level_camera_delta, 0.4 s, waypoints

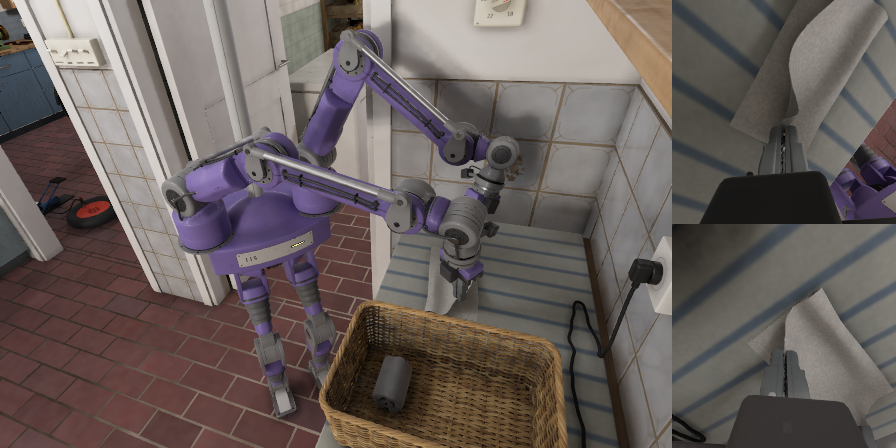R 220 651 618, 13 97 21, -50 -12 86, 2. L 274 651 803, -32 93 -15, -85 -36 -39, 2. Camera 715, -5 58 81, 100 8 0

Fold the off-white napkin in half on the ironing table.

R521537493501504500510 L521537495500496502510
